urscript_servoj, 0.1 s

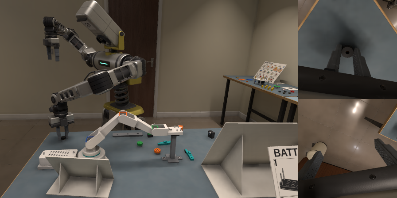R joints -10 119 45 119 -48 101 -132, 292 -279 382, 0 0 -100, 0 100 0, 110. L joints 84 21 -111 97 -99 68 -17, 405 54 15, 0 0 -100, -100 10 0, 25. Torso joints 478. Base. Camera 767 1010 513, -69 -67 -28, -70 71 4
servoj([-0.1789, 2.0776, 0.7844, 2.0786, -0.8455, 1.7601, -2.3096]) # right
rq_move(0) # right
servoj([1.4745, 0.3604, -1.9455, 1.6874, -1.7196, 1.1791, -0.2965]) # left
rq_move(197) # left
set_torso([0.478])
set_base([0.000, 0.000, 0.0000])

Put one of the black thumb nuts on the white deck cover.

servoj([1.4874, 0.3656, -1.9380, 1.6979, -1.7088, 1.1902, -0.2925]) # left
rq_move(254) # left
set_base([0.000, 0.000, 0.0002])
